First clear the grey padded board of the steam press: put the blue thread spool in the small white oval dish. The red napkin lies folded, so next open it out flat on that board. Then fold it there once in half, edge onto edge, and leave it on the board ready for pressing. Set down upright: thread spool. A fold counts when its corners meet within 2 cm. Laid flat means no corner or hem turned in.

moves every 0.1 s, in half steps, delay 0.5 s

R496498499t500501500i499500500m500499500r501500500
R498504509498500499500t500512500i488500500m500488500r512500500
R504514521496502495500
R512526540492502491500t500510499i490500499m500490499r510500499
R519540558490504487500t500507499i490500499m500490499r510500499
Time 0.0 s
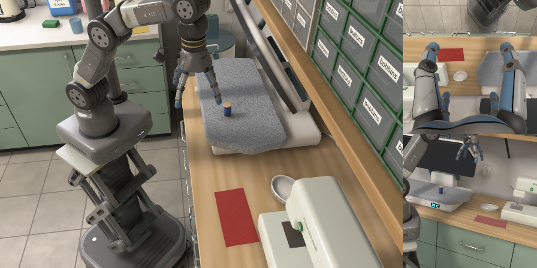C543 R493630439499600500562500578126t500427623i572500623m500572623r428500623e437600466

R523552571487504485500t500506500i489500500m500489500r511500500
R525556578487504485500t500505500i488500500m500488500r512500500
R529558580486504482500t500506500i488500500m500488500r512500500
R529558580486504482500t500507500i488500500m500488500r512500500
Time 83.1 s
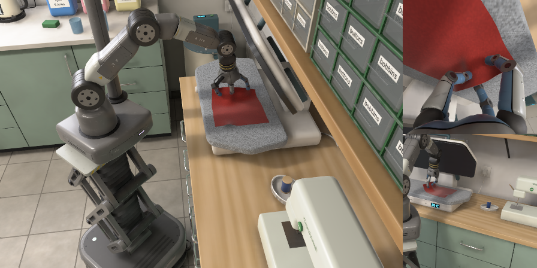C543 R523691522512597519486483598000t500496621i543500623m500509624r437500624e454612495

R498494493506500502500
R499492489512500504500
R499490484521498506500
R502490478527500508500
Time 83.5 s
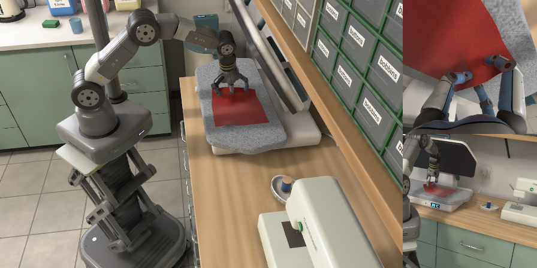C543 R523691522512597519486483598000t500496621i543500623m500509624r446500623e454612495

R501488476528500509500
R501486470530500511500
R501484463531502512500
R501484453531502512500
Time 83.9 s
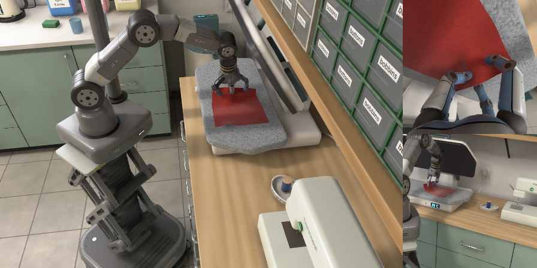C543 R523690520509596528486474595000t500496621i543500623m500509624r447500623e455612492

R500484444531504512500
R503490437530504513500
R512502433529502515500
R513516434520500513500
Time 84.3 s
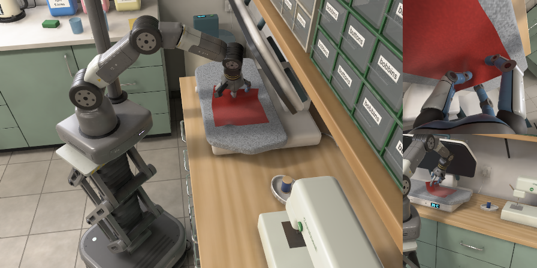C543 R524687515502587549490452587000t500496621i543500623m500509624r447500623e458615484

R506530444498502509500
R500536454481504505500
R494534462473504502500
R493532469474504500500
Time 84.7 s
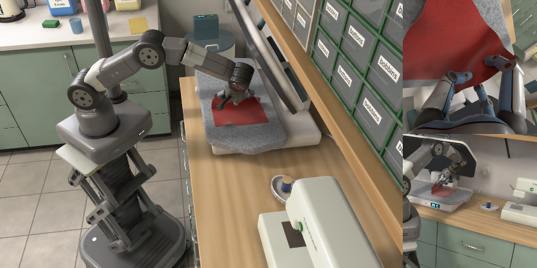C543 R526685502495574567497433574000t500497621i543500623m500509624r447500623e463625473

R494524478481502498500
R497514485488502499500
R498504493493500499500
hold
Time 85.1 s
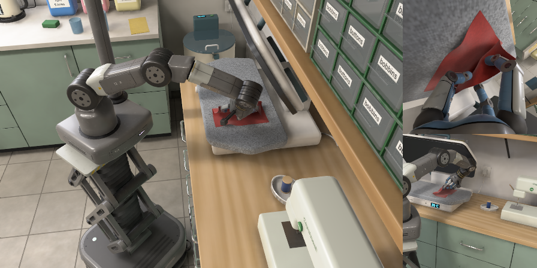C543 R527693491492579561502439580000t500497621i543500623m500509624r447500623e466631469

hold
hold
hold
hold
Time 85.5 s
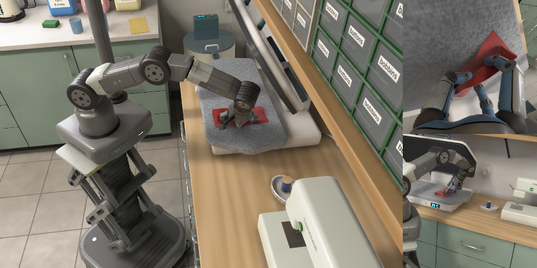C543 R527697487494585552503448585000t500497621i543500623m500509624r447500623e465630470

R497496500
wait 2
R497498500t500495502m500502499
Rt500493502m500508500
Rm500508500
Rm500508499
Rm500508499
Rm500510500
Rm500509501
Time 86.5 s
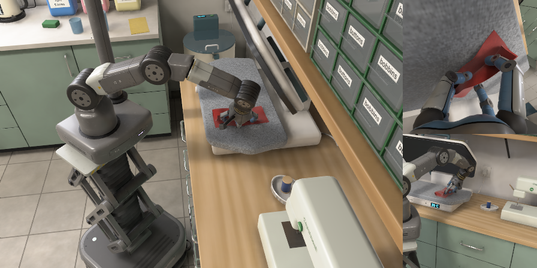C543 R527697487493585552503448585000t500496621i543500623m500509624r447500623e466630470

hold
hold
R498496486
R499494472
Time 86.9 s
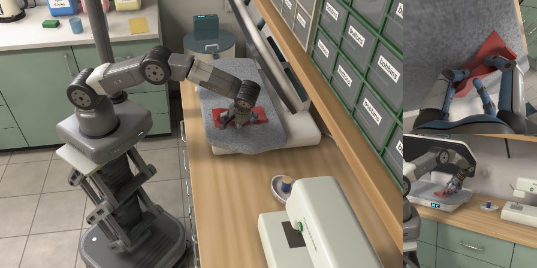C543 R527697487493585552503448585014t500490623i543500623m500518622r447500623e466630470

R501494463
R502492458
R502478458
R500464464500502500500
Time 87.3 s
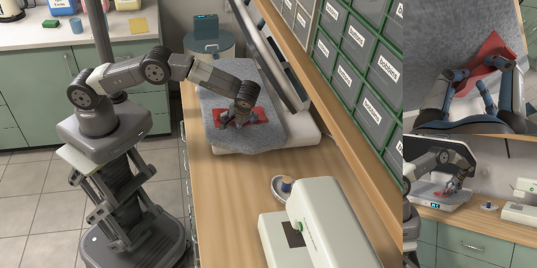C543 R527697487493585552503448585023t500490623i543500623m500526623r447500623e466630469

R496472482
R495488496498500499500
hold
hold
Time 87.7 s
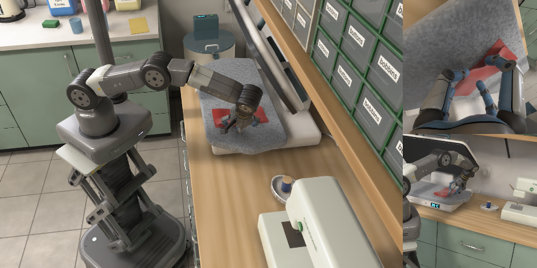C543 R528696480493585552503448585023t500490623i543500623m500526623r447500623e466633466

R490480497491500498500
R481464495482502497500
R470460502475504496500
R464466510471504495500
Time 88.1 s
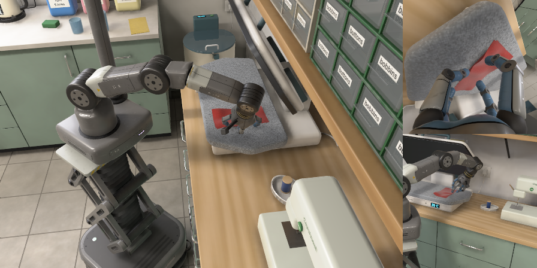C543 R528691475494586551503449586023t500490623i543500623m500526623r447500623e466634464

R463470512471502495500
R469474511474502495500
R477480507481502495500
R484486505487502497500
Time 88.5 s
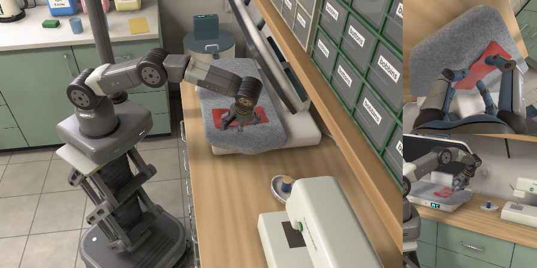C543 R526687474496590544504456590023t500490623i543500623m500526623r447500623e461622467

R490492503
hold
hold
R482488501t500490501i489500500m500505500r521500500
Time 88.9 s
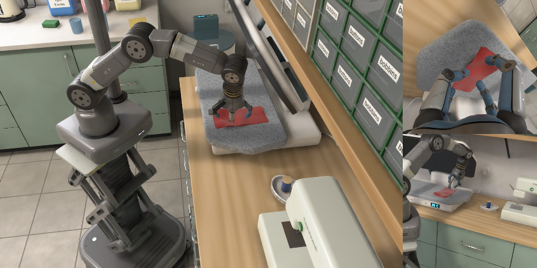C543 R520682476500596527504473596023t500490623i543500623m500526623r447500623e454611473

R462476503t500472501i501500500m500517500r509500500
R439462503t500458500i514500500m500528500r494500500
R421452504t500454499i529500500m500536500r474500500
R414446507t500463499i530500500m500533500r472500500
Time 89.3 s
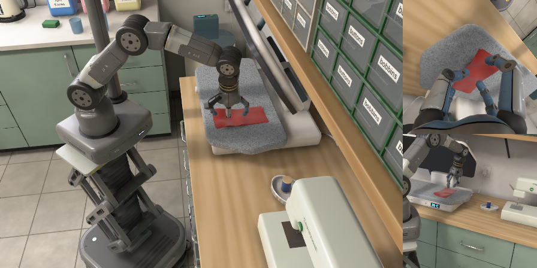C543 R518681477501598521505479598023t500490623i543500623m500526623r447500623e451608475

R417448506i520500499m500521499
R435460505t500491499
R455474503m500502499
R477486500
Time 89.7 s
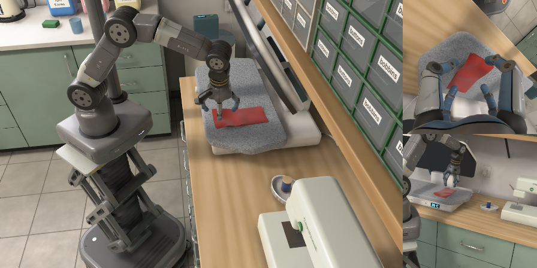C543 R506674478502598521505479598089t500449625i553500624m500552625r447500624e440599476

hold
hold
hold
hold
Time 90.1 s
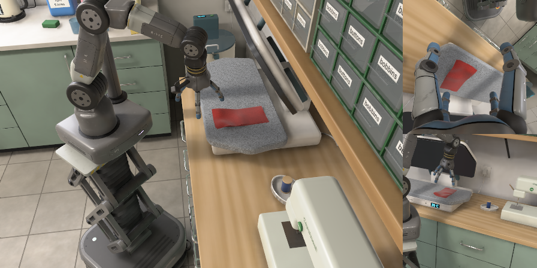C543 R492665479502598521505479598126t500428624i572500623m500572624r428500623e426593478

hold
hold
hold
hold
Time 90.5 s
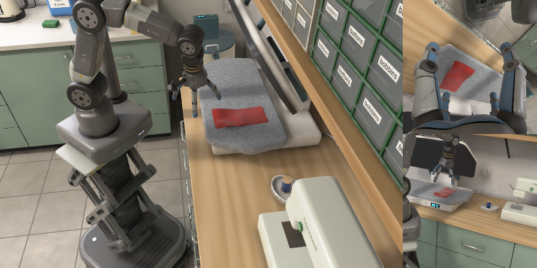C543 R492665479501598521505479598126t500427623i572500623m500573623r427500623e426592478

hold
hold
hold
hold
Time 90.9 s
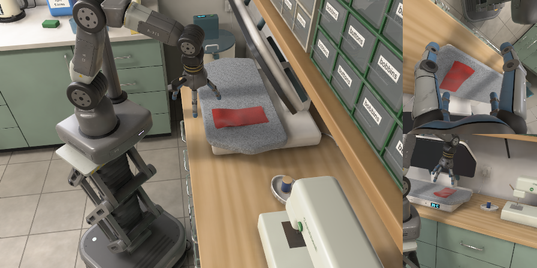C543 R492665479501598521505479598126t500427623i572500623m500573623r427500623e426592478

hold
hold
hold
hold
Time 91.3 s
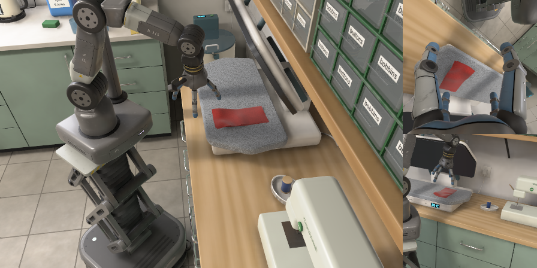C543 R492665479501598521505479598126t500427623i572500623m500573623r427500623e426592478

done
